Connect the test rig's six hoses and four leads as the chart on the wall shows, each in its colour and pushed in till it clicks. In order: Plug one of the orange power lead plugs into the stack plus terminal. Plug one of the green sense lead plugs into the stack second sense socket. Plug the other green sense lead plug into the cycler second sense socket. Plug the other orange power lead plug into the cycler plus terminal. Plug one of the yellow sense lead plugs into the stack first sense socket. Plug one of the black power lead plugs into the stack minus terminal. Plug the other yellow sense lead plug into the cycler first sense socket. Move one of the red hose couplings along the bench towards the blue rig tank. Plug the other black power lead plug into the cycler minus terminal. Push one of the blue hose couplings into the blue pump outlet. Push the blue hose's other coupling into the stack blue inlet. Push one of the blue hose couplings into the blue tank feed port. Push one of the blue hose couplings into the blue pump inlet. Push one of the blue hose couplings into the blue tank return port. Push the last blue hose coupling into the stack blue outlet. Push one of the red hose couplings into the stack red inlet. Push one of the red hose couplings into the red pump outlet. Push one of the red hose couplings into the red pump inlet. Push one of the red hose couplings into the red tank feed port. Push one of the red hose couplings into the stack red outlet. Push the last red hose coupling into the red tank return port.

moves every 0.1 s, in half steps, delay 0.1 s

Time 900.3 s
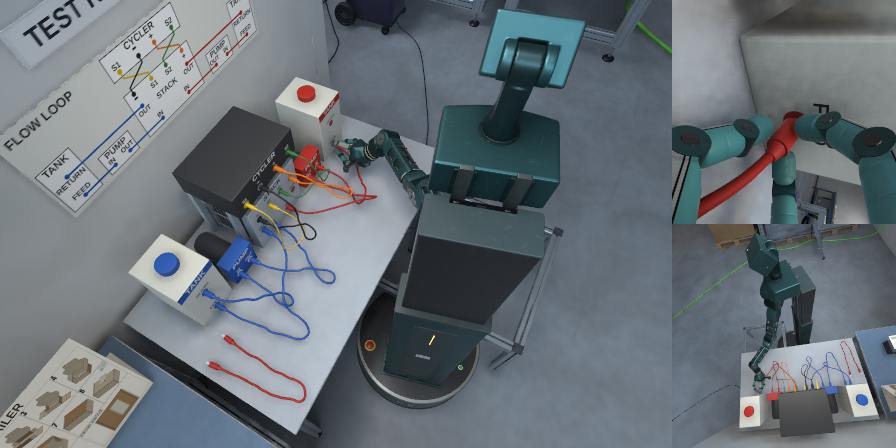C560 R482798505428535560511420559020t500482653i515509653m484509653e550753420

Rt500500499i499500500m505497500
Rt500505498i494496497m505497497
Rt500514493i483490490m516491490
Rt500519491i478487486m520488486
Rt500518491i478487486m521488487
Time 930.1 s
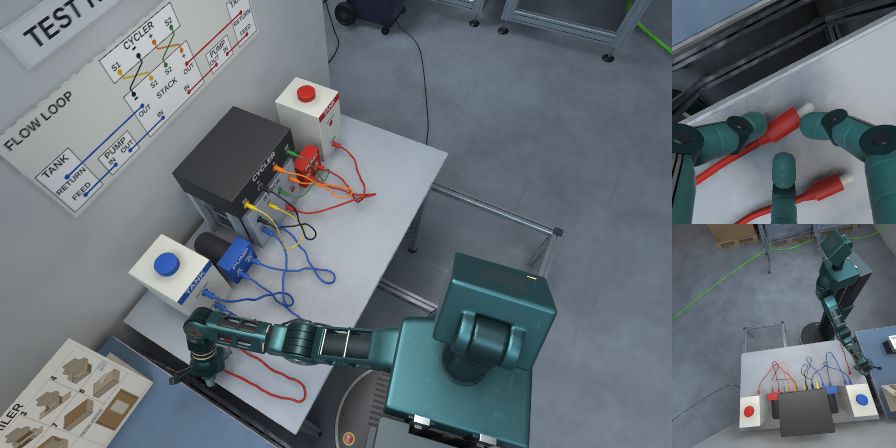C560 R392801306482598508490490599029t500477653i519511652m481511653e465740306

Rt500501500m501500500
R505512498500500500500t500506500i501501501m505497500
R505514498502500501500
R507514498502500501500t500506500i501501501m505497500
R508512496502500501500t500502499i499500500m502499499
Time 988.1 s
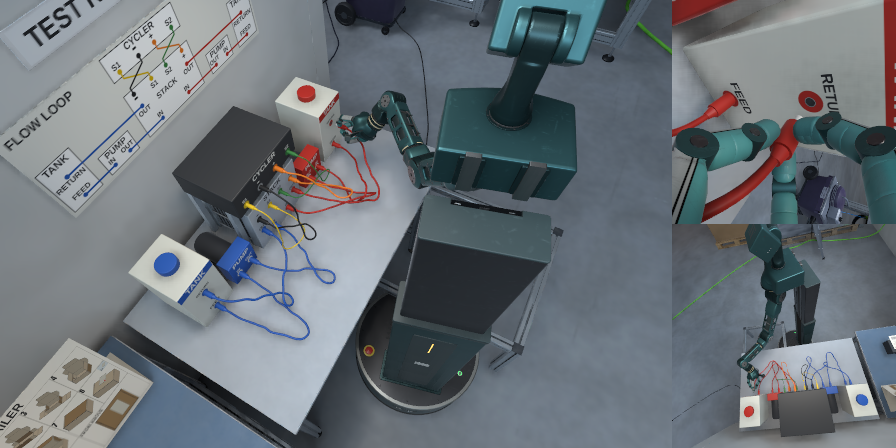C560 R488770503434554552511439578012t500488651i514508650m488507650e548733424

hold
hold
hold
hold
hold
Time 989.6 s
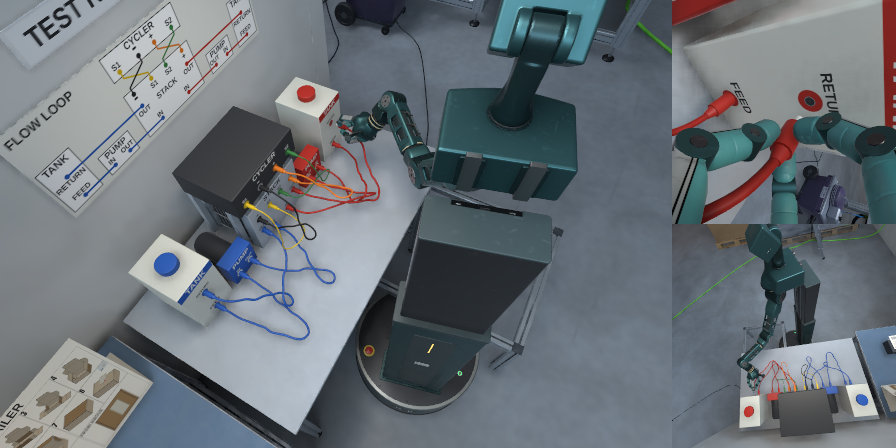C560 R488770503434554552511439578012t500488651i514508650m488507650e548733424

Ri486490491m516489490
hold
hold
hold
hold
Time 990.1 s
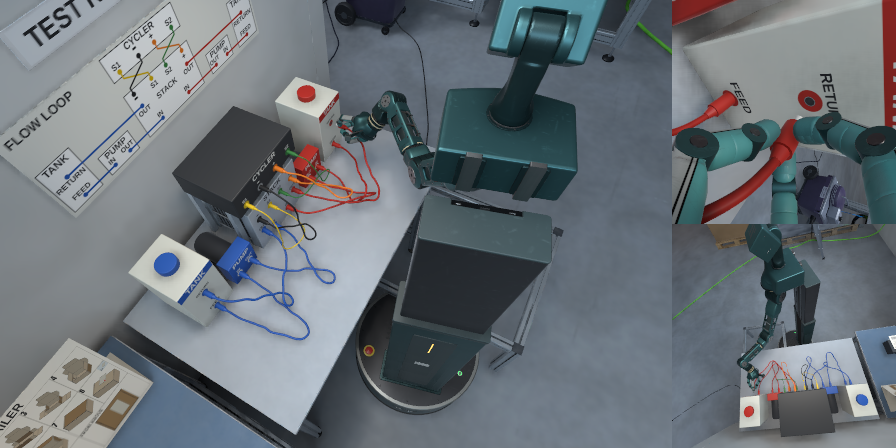C560 R488770503434554552511439578012t500488651i514508650m488507650e548733424

Ri486490491m516489490
Ri486490491m516489490
Ri486490491m516489490
Ri486490491m516489490
Ri486490491m516489490
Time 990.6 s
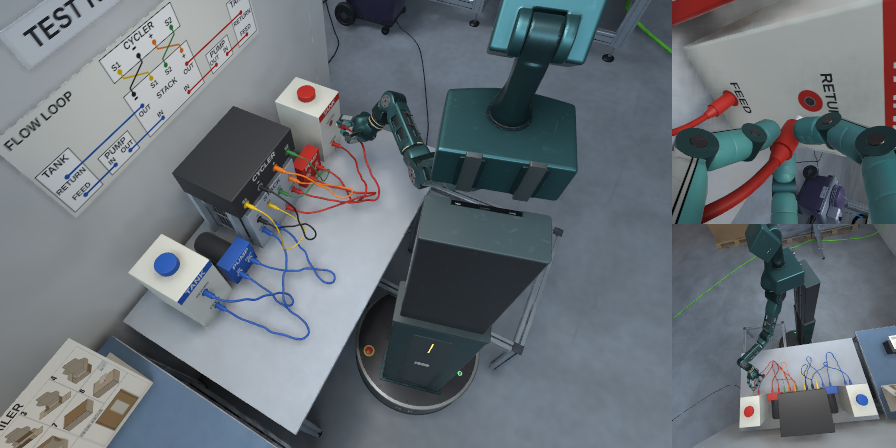C560 R488770503434554552511439578012t500488651i514508650m488507650e548733424

Ri486490491m516489490
Ri486490491m516489490
Ri486490491m516489490
Ri486490491m516489490
Ri486490491m516489490
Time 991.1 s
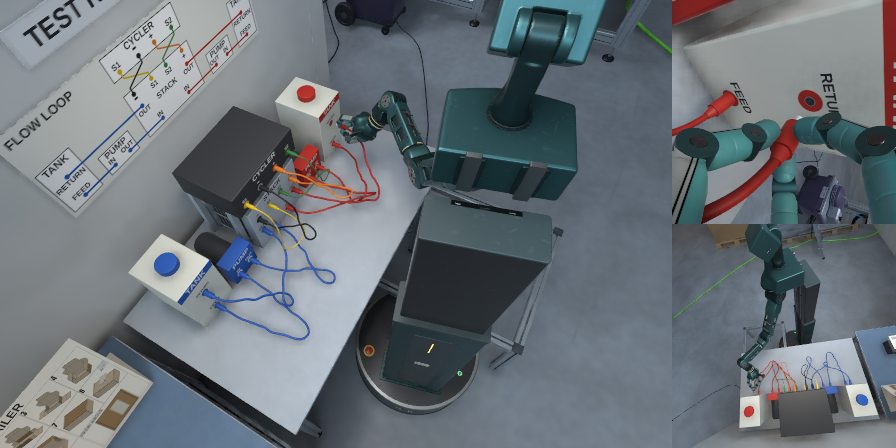C560 R488770503434554552511439578012t500488651i514508650m488507650e548733424

Ri486490491m516489490
Ri486490491m516489490
Rt500515491i486490491m516489490
Ri486490491m516489490
Ri486490491m516489490
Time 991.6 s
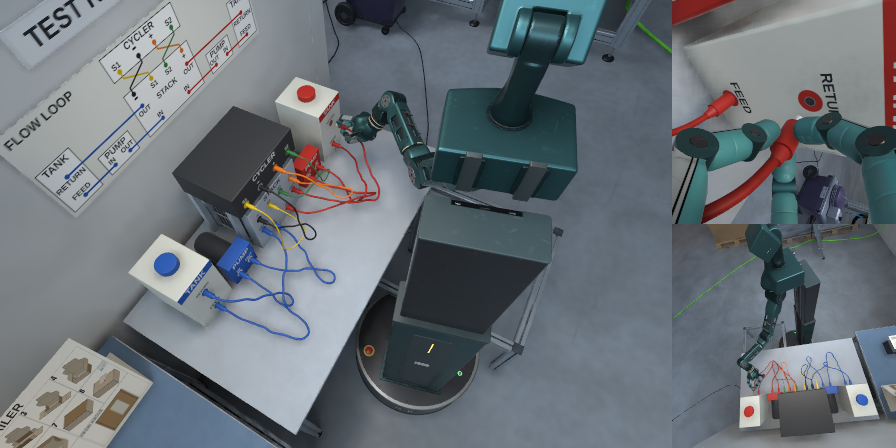C560 R488770503434554552511439578012t500488651i514508650m488507650e548733424

Ri486490491m516489490
Ri486490491m516489490
Ri486490491m516489490
Ri486490491m516489490
Ri486490491m516489490
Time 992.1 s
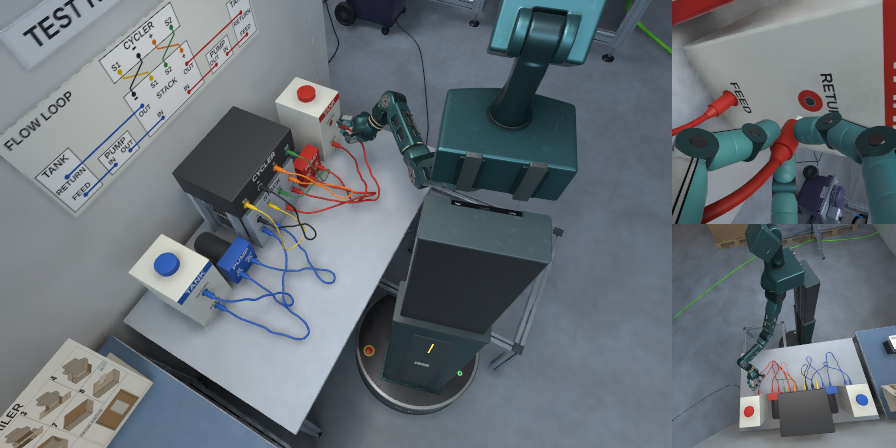C560 R488770503434554552511439578012t500488651i514508650m488507650e548733424

Ri486490491m516489490
Ri486490491m516489490
Ri486490491m516489490
Ri486489491m516489490
Ri486489491m516489490
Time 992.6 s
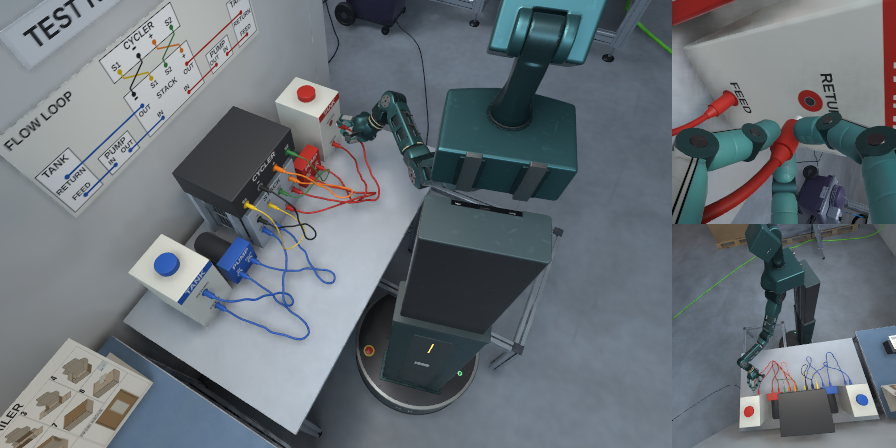C560 R488770503434554552511439578012t500488651i514508650m488507650e548733424

Ri486489491m516489490
Ri486489491m516489490
Ri486489491m516489490
Ri486489491m516489490
Ri486489491m516489490
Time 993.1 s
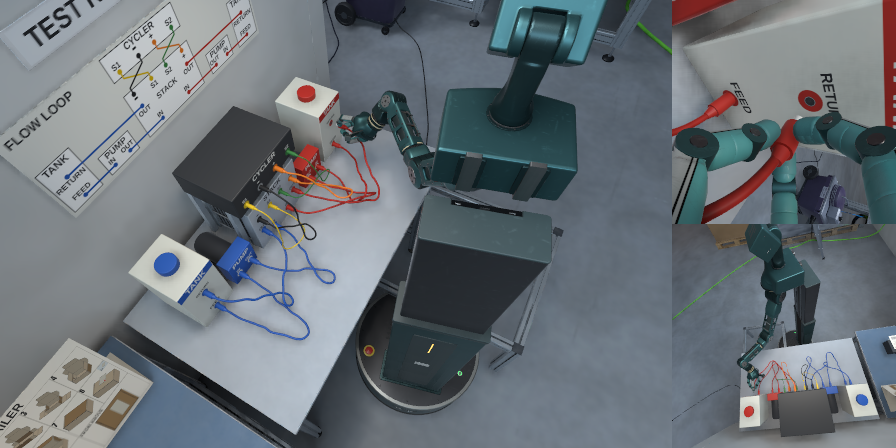C560 R488770503434554552511439578012t500488651i514508650m488507650e548733424

Ri486489491m515489490
Ri486489491m515489490
Ri486489491m515489490
Ri486489491m515489490
Ri486489491m515489491
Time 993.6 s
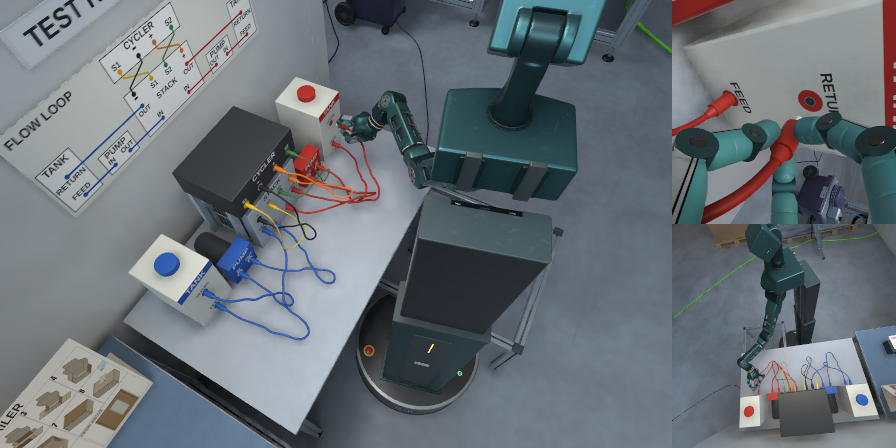C560 R488770503434554552511439578012t500488651i514508650m488507650e548733424

Ri486489491m515489491
Ri486489491m515489491
Ri486489491m515489490
Ri486489491m515489490
Ri486489491m515489490
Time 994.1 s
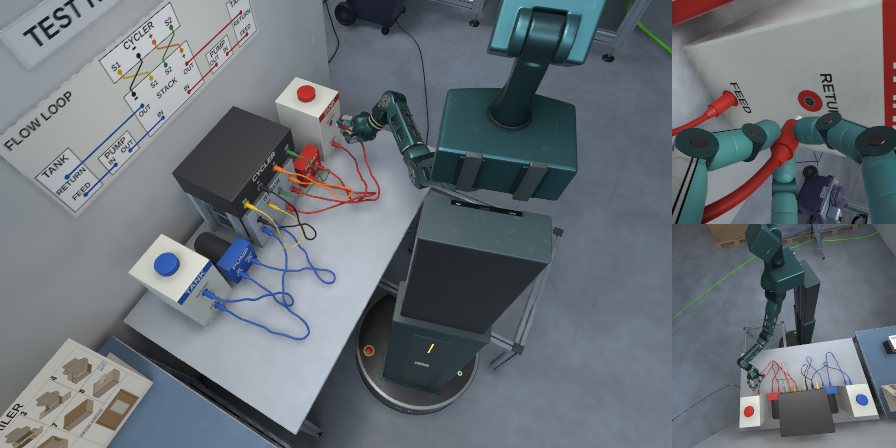C560 R488770503434554552511439578012t500488651i514508650m488507650e548733424

Ri486489491m515489491
Ri486489491m515489491
Ri486489491m515489491
Ri486489491m515489490
Ri486489491m515489490
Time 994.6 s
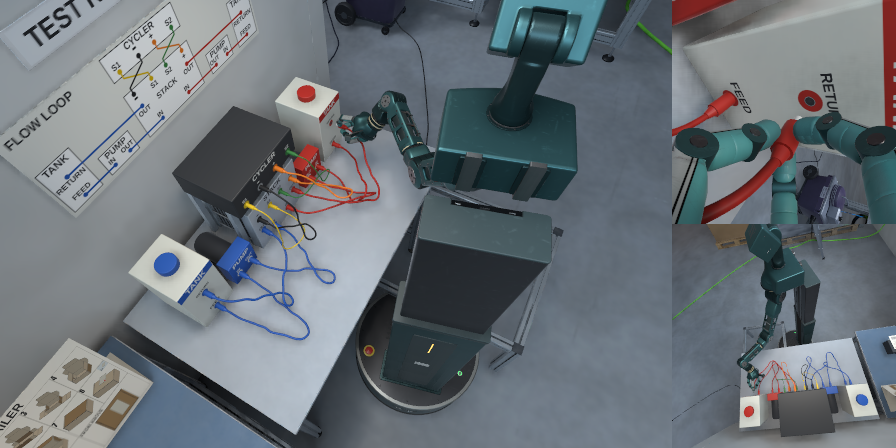C560 R488770503434554552511439578012t500488651i515508650m488507650e548733424

Ri486489491m515489491
Rt500515491i486489491m515489491
Ri486489491m515489491
Ri486489491m515489491
Ri486489491m515489491
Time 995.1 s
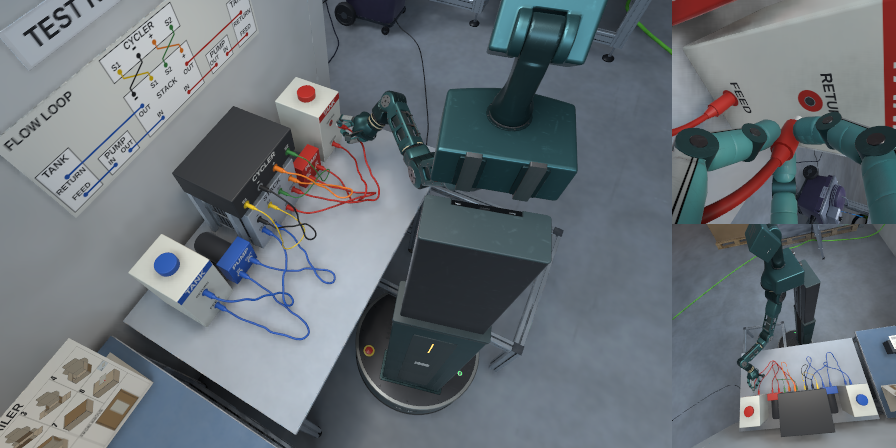C560 R488770503434554552511439578012t500488651i515508650m488507650e548733424

Ri486489491m515489491
Ri486489491m515489490
Ri486489491m515489490
Ri486489491m515489491
Ri486489491m515489491
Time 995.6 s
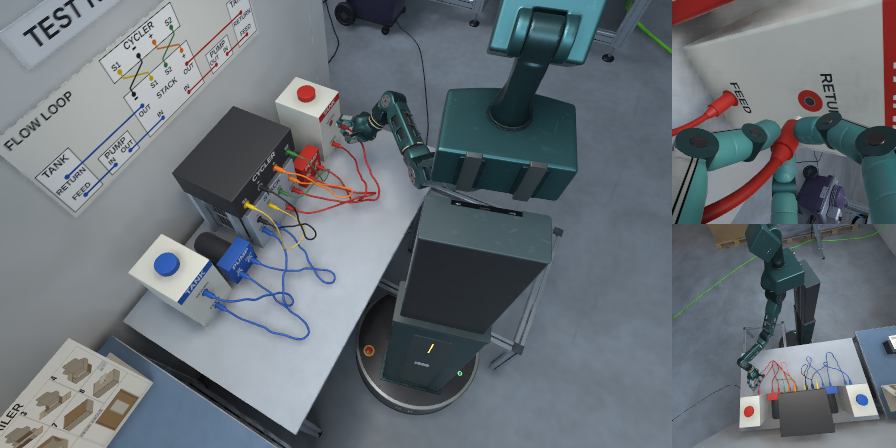C560 R488770503434554552511439578012t500488651i515508650m488507650e548733424

Ri486489491m515489491
Ri486489491m515489491
Ri486489491m515489491
Ri486488491m515489491
Ri486488491m515489491
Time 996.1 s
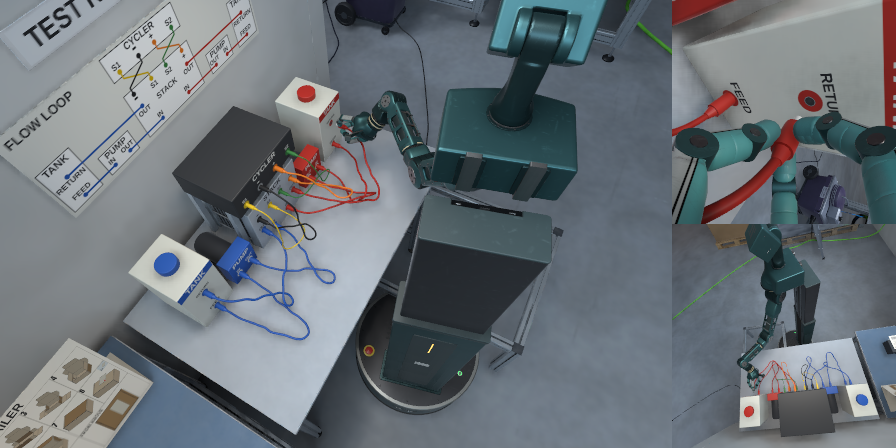C560 R488770503434554552511439578012t500488651i515508650m488507651e548733424

Ri486488491m515489491
Ri486488491m515489491
Ri486488491m515489491
R499500502501498503500i486488491m515489491
R497502503503492510500i486488490m515489490
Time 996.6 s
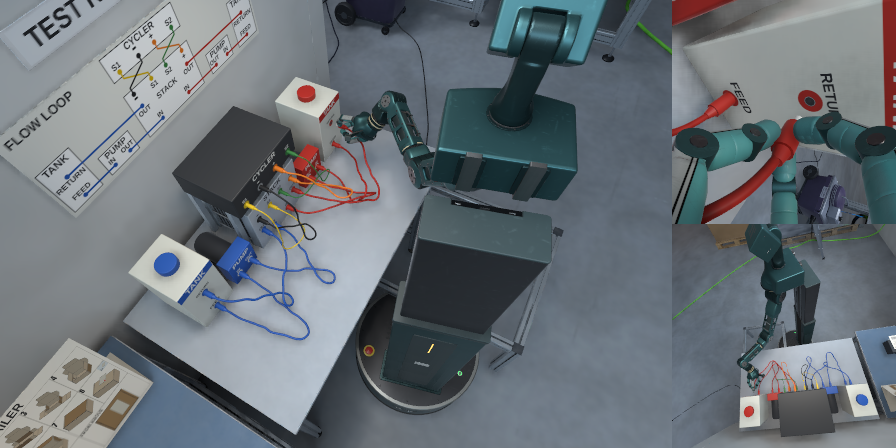C560 R488770503433554552511439578012t500488651i515508650m488507651e548733424

R495506507506486519500i486488490m515489490
R493508508507482526500i486488491m515489491
R490506509506482524500i486488491m515489491
R490504509503490514500i486488491m515489491
R489500507i486488491m515489491
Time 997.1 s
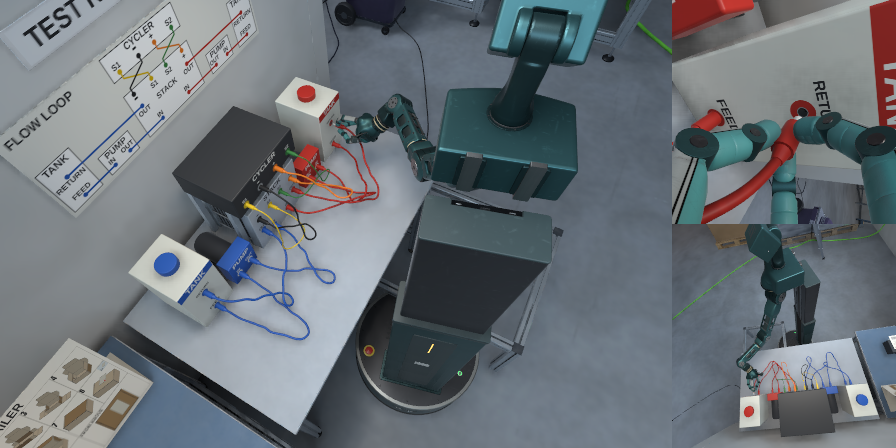C560 R486770505419538545513437577012t500488651i515508650m488507651e550730428

R490500505500498500500i486488491m515489491
R490498505i486488490m515489490
R490500505500500500500i486488490m515489490
R492500505i486488491m515489491
R494500504i486488491m515489491
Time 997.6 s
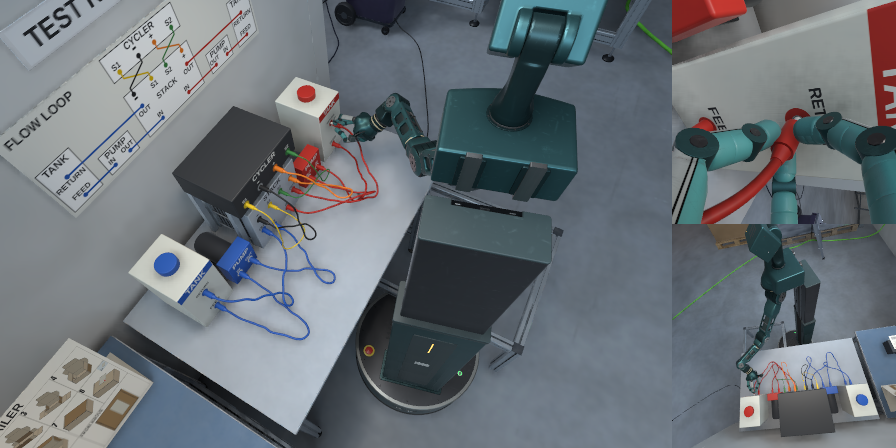C560 R483771506418537544513437577012t500488651i515508650m488507650e549728431

Ri486488491m515489491
Ri486488491m515489491
Ri486488491m515489491
Ri486488491m515489491
Ri486488491m515489491
Ri486488491m515489491
R494500504t500519489i482485487m519487487
R489500507501500503500t500524484i475482481m526483480
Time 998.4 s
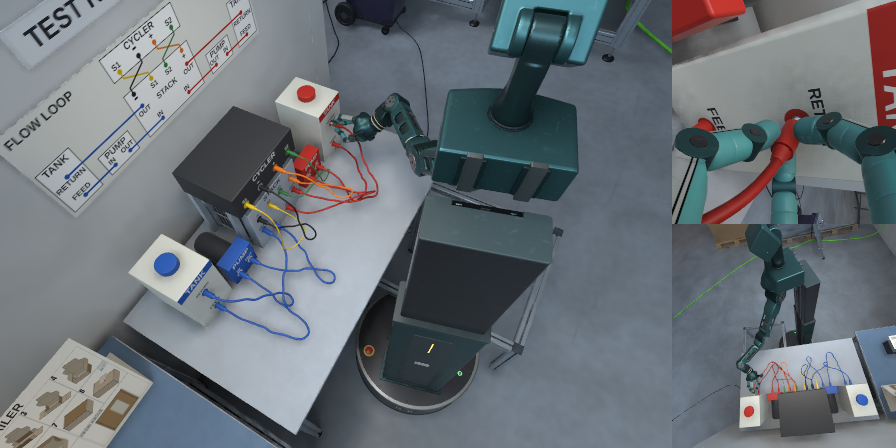C560 R483771506418537544513437577012t500488651i515508650m488507651e549728431

R483502511t500525484i474481480m527482479
R480502514502498505500t500525483i474481479m527483479
R480502514502498505500i474481479m527483479
R475502516503498503500i474481479m526483479
R472502517503500503500i475481480m526483480
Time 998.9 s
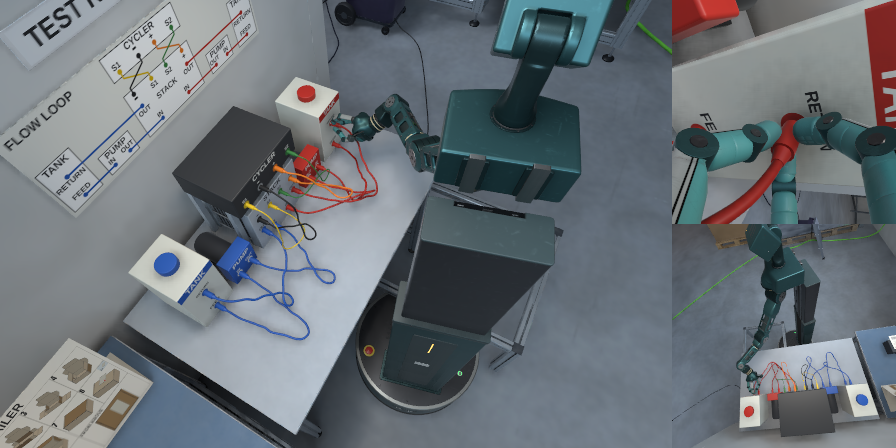C560 R482771507417533544514436576011t500489650i514508649m489506650e548725434

Rt500523485m529483477
R480500514
hold
hold
R486500508
R496500505
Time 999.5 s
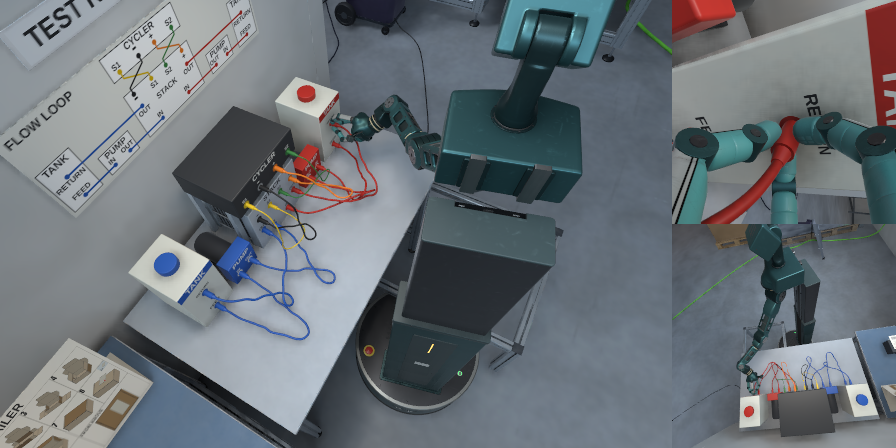C560 R481771507416532544515436575011t500489650i514508649m489506650e547724435

R502500501
R508500496
hold
R506500496
R508500496
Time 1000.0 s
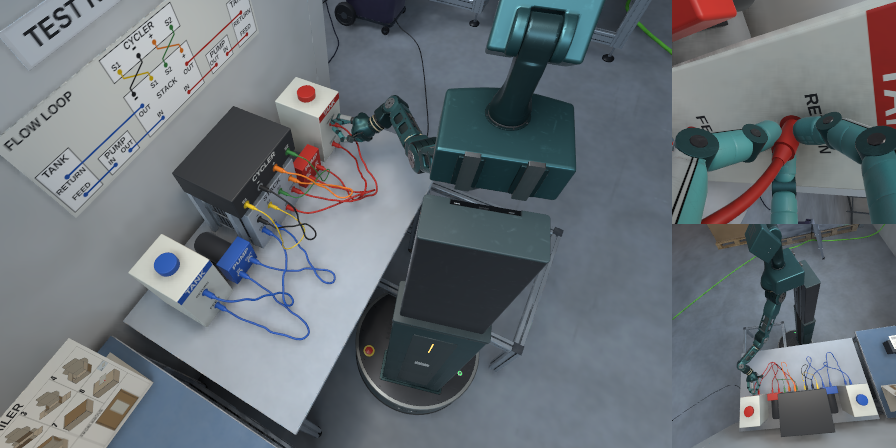C560 R481771507416532544515436575011t500489650i514508650m489506650e549726433

hold
Rt500526482i470483476m531482473
R504500500t500528480i468481473m533481470
R502500501t500522486i474485481m527484479
R500500500t500508496i490494495m510494494
Rt500499500i501500500m500500501
Rt500499500i501501500m499501500
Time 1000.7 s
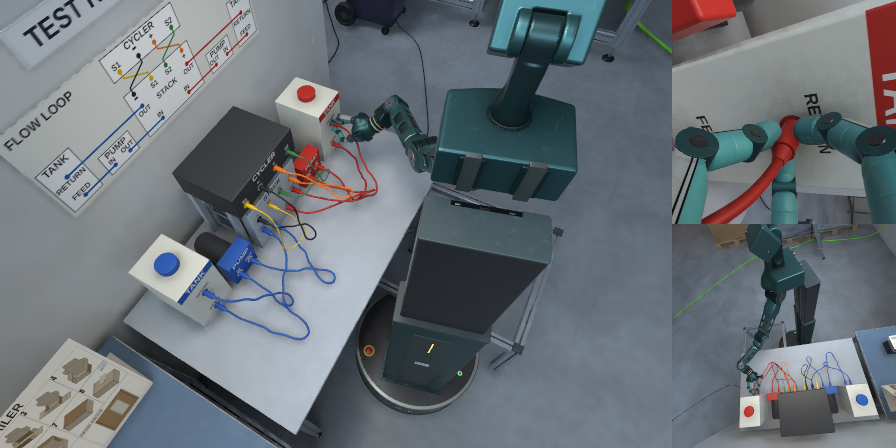C560 R481771507416532544515436575011t500488651i515508650m489506650e548726433

Rt500499500i501501500m499501500
Rt500499499i501501499m498501499
Rt500497500i503502500m497502500
Rt500497499
Ri501501500m499501500
Rt500496501i501501501m497502501
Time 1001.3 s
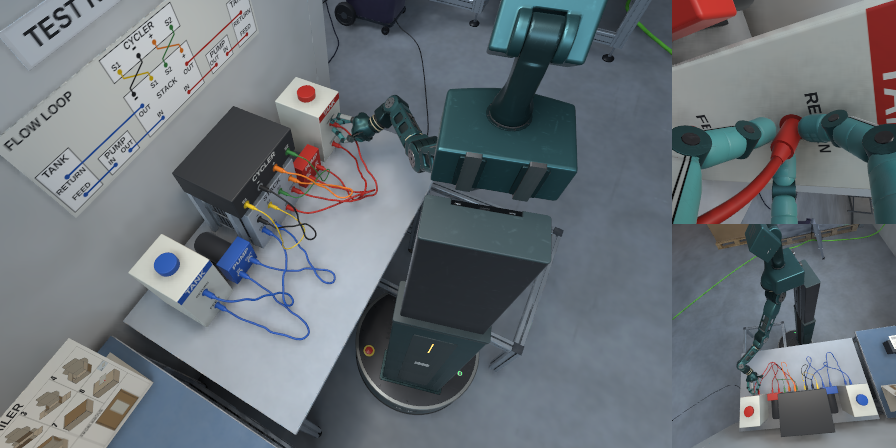C560 R481771507416532544515436575020t500484651i519511650m485509650e548726433

R503498499t500495502i501500502
R510486491t500495502m496502502
R520474480
R529466473i500500501
R537462469t500499500
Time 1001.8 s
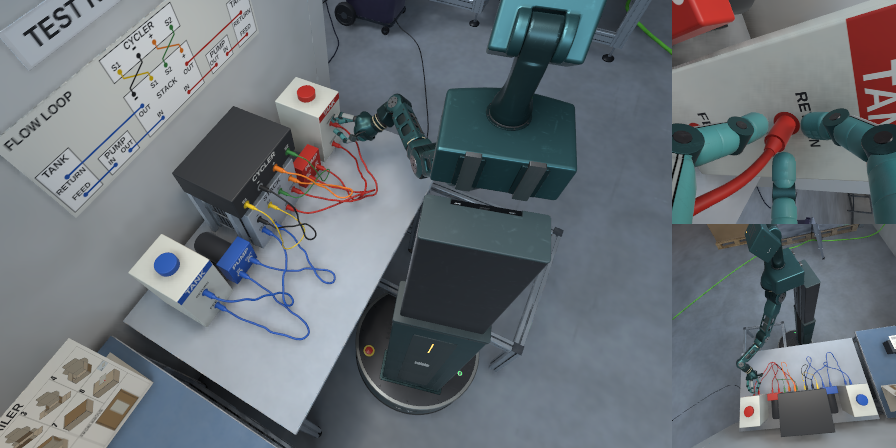C560 R484767505416532544515436575029t500478652i520511652m481511652e550729430

R547460464
R557462466
R572464484
R582464503
R584466516
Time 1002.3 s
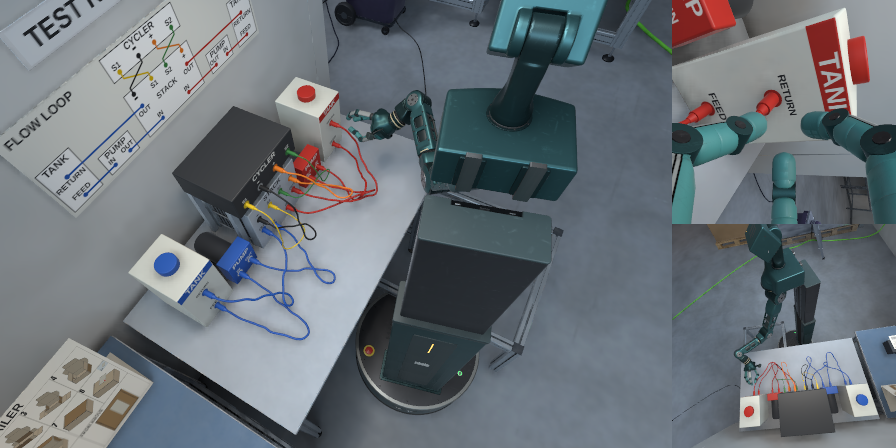C560 R499757498416532544515436575029t500477652i520512653m481511652e557736421

R578470520
R561476520
R542484513
R521492508
hold
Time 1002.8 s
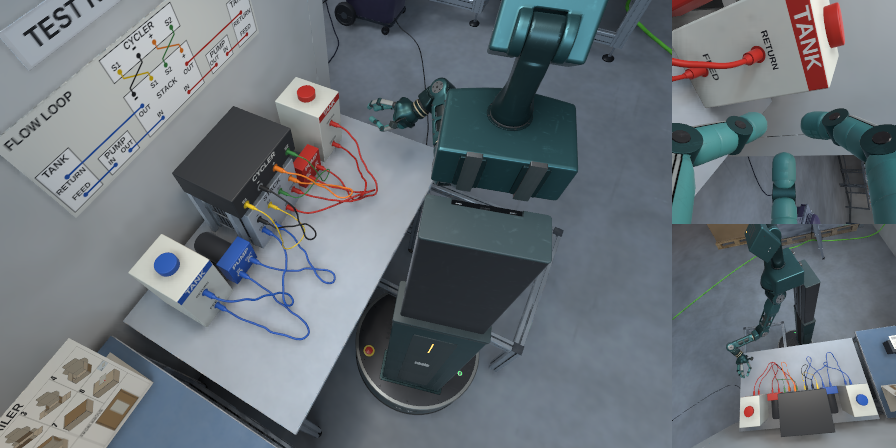C560 R515751502416532544515436575029t500477652i520512653m481511652e564734425

hold
hold
R517492506502506501500t500494500i505503500m495503500
R535484515504514500500t500489500i510506500m490506500
R552476521505522498500t500485500i514508500m486508500
R563474526506526496500t500485500i514508500m486508500
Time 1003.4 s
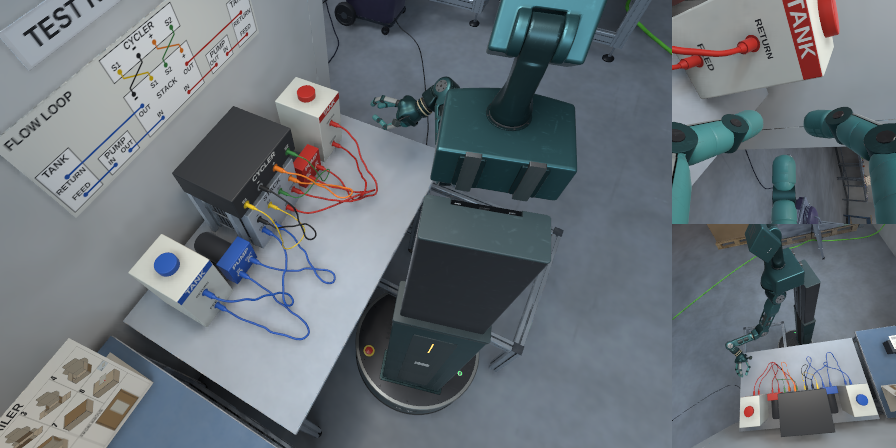C560 R519749504418531548518435574039t500471652i524514653m477514652e566734425

R566472529508528496500
R567470531508530496500
R567470531507530494500
R567472531507530494500
R565472531507528494500
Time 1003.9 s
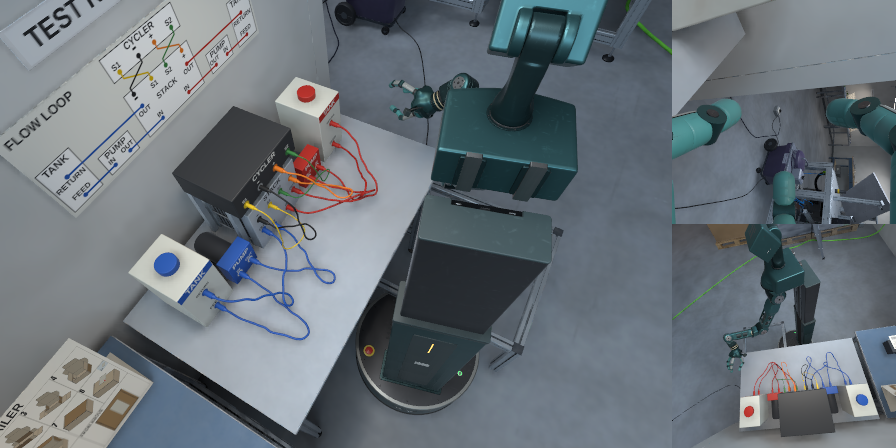C560 R537742512435531569533430563070t500457652i538522653m463521653e571735423

R565472531507528494500
R565470531507528494500
R562472529504528495500
R549478523504522495500
R534484517503516497500
